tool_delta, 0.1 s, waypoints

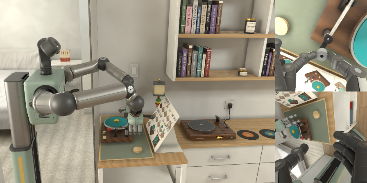R -1 619 1277, -1 79 61, 1 61 -79, 50, tips 0 -35 145, 23 33 147, 0 33 147, -23 33 146. L -34 816 1717, 2 100 -5, -50 5 86, 17, tips 0 20 145, 23 -83 143, 0 -15 146, -23 -83 142. Base. Camera 954, 1 32 95, 100 -2 0

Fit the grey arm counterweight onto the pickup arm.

R500500500500500500499t500500500i500500500m500500500r500500500 L500500503500500500486t500494498i500500500m500507498r500500500 B500500500
